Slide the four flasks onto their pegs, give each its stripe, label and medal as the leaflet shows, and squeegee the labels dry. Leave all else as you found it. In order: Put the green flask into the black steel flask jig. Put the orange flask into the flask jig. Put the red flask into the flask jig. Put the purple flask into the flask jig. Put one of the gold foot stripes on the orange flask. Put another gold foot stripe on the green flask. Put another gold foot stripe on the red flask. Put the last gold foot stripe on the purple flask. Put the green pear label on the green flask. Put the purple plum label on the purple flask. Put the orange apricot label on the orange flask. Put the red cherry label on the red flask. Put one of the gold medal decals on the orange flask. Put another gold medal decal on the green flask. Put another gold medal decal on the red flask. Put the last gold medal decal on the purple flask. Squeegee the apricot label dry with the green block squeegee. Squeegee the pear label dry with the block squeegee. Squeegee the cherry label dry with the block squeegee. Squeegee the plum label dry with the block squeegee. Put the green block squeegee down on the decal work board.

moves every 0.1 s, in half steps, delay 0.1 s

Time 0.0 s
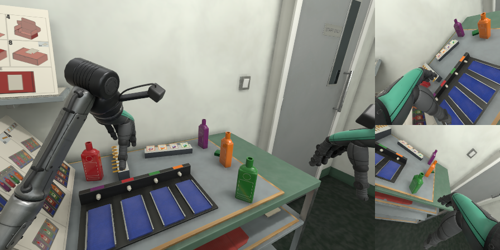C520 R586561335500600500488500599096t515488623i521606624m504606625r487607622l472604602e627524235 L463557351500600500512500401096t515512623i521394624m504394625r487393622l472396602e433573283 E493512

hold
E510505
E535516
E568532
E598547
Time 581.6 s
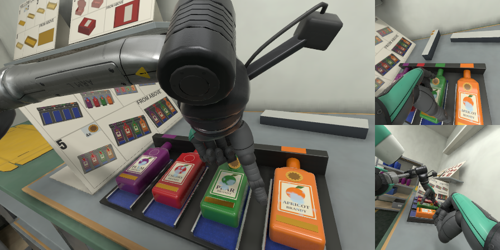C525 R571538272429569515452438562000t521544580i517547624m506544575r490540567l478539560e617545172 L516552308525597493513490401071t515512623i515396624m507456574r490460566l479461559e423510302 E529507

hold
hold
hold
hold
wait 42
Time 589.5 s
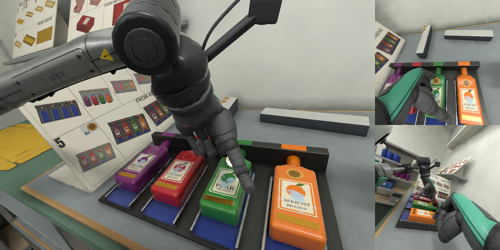C525 R556540286436575517447441561000t521544580i517547624m506544575r490540567l478539560e619536184 L513548307532591474499472404071t515512623i515396624m507456574r490460566l479461559e414515300 E529507

R454510544502502492500 L494494502490508494500
R454510542502502492500e494482550 L496496500492506496500
R456510540502502494500e492480546
R456510538504502494500 L500500500498502498500
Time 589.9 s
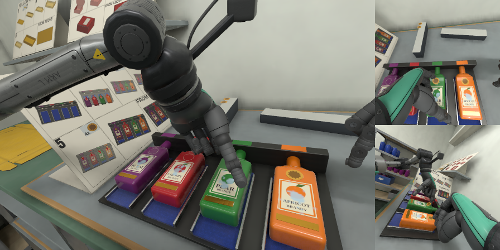C525 R547543296440578518445443561000t521544580i517547624m506544575r490540567l478539560e618535196 L512548308534588466492466406071t515512623i515396624m507456574r490460566l479461559e411518299 E529507

R456512538504502492500
R456510540502502492500 L500500500
R454508538502502494500
R448510534502502496500
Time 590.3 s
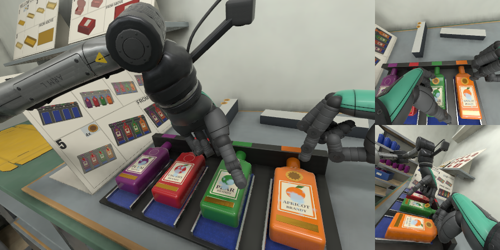C525 R538546306444581520442445561000t521544580i517547624m506544575r490540567l478539560e616531207 L512548308534587465491466406071t515512623i515396624m507456574r490460566l479461559e410519299 E529507

R447510528502502496500
R449510520
R451508514
R457506510
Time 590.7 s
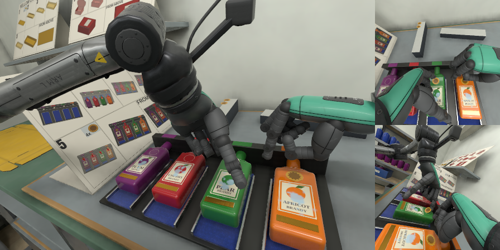C525 R527549312446582520441446561000t521544580i517547624m506544575r490540567l478539560e613528217 L512548308534587465491466406071t515512623i515396624m507456574r490460566l479461559e410519299 E529507

R462504508
R468504505
R474504503
R486502501
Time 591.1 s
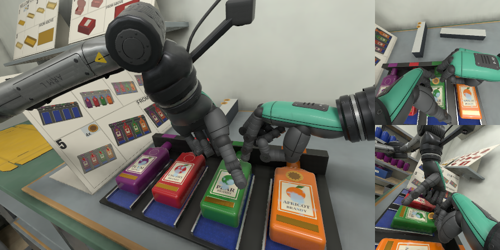C525 R519550314446582521442446561000t521544580i517547624m506544575r490540567l478539560e610526223 L512548308534587465491466406071t515512623i515396624m507456574r490460566l479461559e410519299 E529507

hold
hold
hold
hold
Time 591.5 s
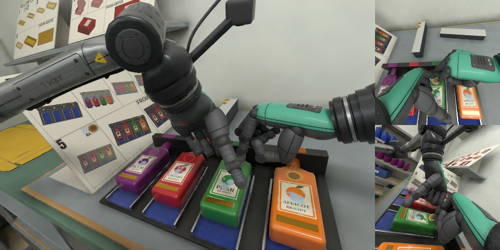C525 R518550314446582521442446561000t521544580i517547624m506544575r490540567l478539560e609526224 L512548308534587465491466406071t515512623i515396624m507456574r490460566l479461559e410519299 E529507

hold
hold
hold
hold
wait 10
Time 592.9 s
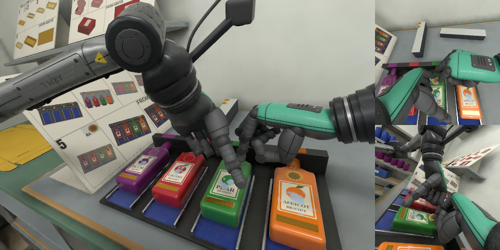C525 R518550314446582521442446561000t521544580i517547624m506544575r490540567l478539560e609526224 L512548308534587465491466406071t515512623i515396624m507456574r490460566l479461559e410519299 E529507

hold
hold
hold
hold
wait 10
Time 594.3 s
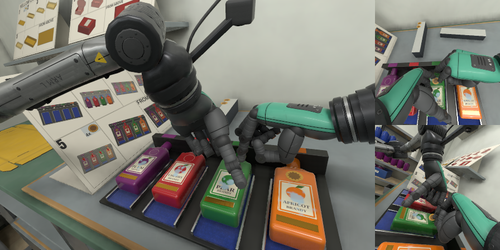C525 R518550314446582521442446561000t521544580i517547624m506544575r490540567l478539560e609526224 L512548308534587465491466406071t515512623i515396624m507456574r490460566l479461559e410519299 E529507

hold
hold
hold
hold
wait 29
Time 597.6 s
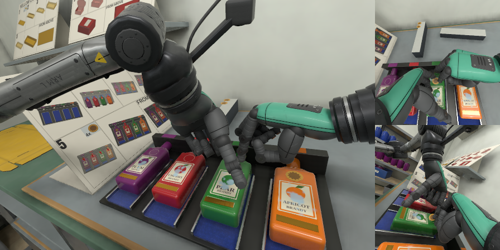C525 R518550314446582521442446561000t521544580i517547624m506544575r490540567l478539560e609526224 L512548308534587465491466406071t515512623i515396624m507456574r490460566l479461559e410519299 E529507

hold
hold
hold
hold
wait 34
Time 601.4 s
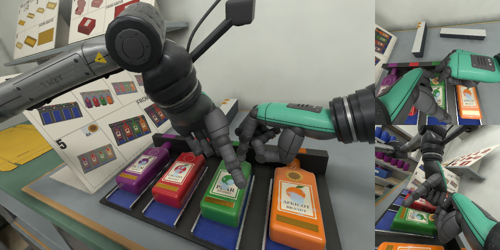C525 R518550314446582521442446561000t521544580i517547624m506544575r490540567l478539560e609526224 L512548308534587465491466406071t515512623i515396624m507456574r490460566l479461559e410519299 E529507

hold
hold
hold
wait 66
R494500502
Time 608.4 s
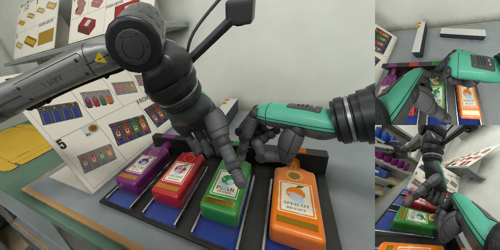C525 R518550314446582521442446561000t521544580i517547624m506544575r490540567l478539560e609526224 L512548308534587465491466406071t515512623i515396624m507456574r490460566l479461559e410519299 E529507

R488502503 L502500500
R484502503
R486502503 L500502498
R492504504 L500500498
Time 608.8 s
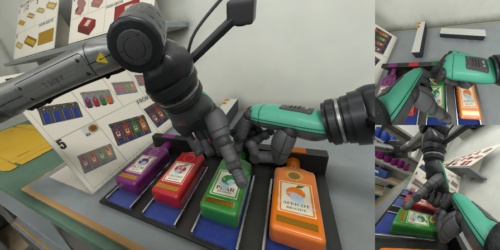C525 R516551315446582521442446561000t521544580i517547624m506544575r490540567l478539560e608525225 L513548308534587465491466406071t515512623i515396624m507456574r490460566l479461559e410519299 E529507

R498506504
R502506502
R502504502
R500504502
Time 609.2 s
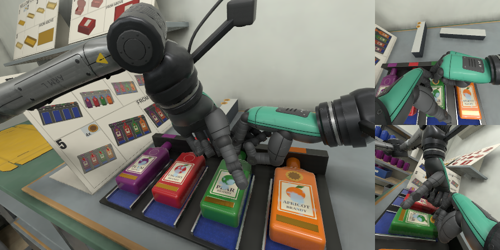C525 R515552316446582521442446561000t521544580i517547624m506544575r490540567l478539560e607525226 L513548308534587465491466406071t515512623i515396624m507456574r490460566l479461559e410519299 E529507

R500504502i499503501
R500504502
R500502500i500500501
Ri500502501
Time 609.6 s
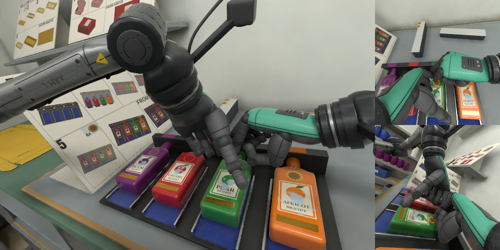C525 R515553316446582521442446561000t521544580i517550625m506544575r490540567l478539560e607526227 L513548308534587465491466406071t515512623i515396624m507456574r490460566l479461559e410519299 E529507

Ri500498499
hold
hold
hold
